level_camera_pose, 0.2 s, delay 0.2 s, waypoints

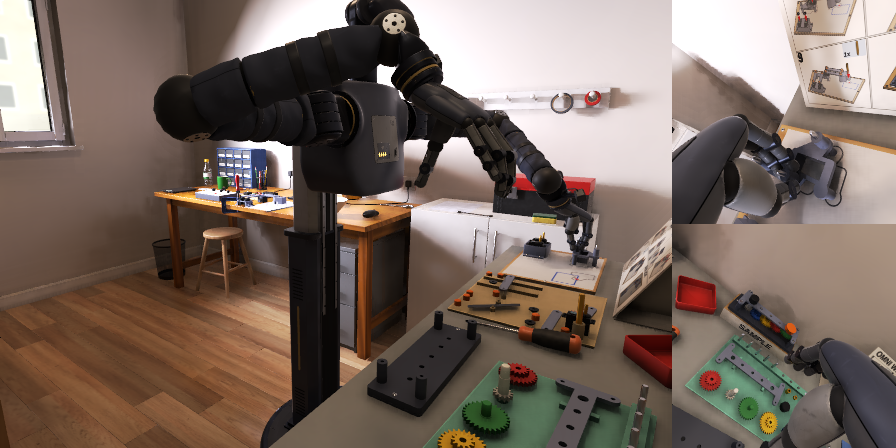R 173 74 574, 0 100 0, 81 0 -58, 96, tips 15 -12 123, 21 106 124, 4 106 125, -13 107 122, -28 104 102. L 694 331 1159, 5 100 2, -97 5 -23, 6, tips 16 -36 124, 24 -57 126, 6 -57 126, -10 -43 56, -22 -42 51. Base. Camera 388, 0 22 97, 100 0 0
R543518394500600500581500442096t500500500i500500500m500500500r500500500l500500500 L674583540505600502403505477006t500500500i500500500m500500500r500500500l500500500 B500500500

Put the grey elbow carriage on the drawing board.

L674583539505600502403505477011t500503500i500497500m500496500
